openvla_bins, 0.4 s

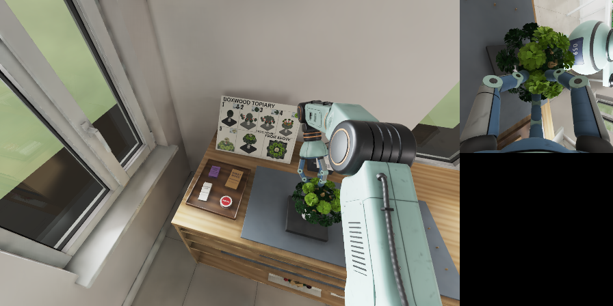R 315 103 678, 13 99 8, -79 15 -60, 30, tips 0 -22 146, 20 12 146, -21 12 147. Base. Head 15 48. Camera 1570, 0 -67 -74

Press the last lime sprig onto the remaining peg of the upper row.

128 128 128 128 128 128 66 128 122 129 134 132 129 121 131 129 128 128 128 128 128
